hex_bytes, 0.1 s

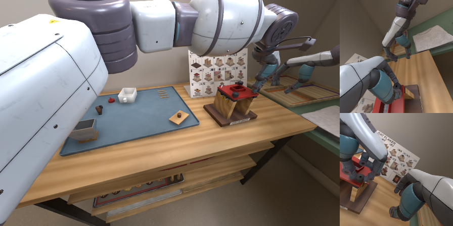R 530 234 500, -6 99 10, -22 -11 97, 45, tips 22 25 153, 29 90 155, 6 91 154. L 393 228 472, 0 100 0, -77 0 -64, 7, tips 21 -39 152, 24 -76 154, 9 -56 78. Camera 400, 0 62 78, 100 0 0

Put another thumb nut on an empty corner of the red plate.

8008008008008008009E48008008008008008008008008007FD80480D800800800FFF800800800800800800800800800
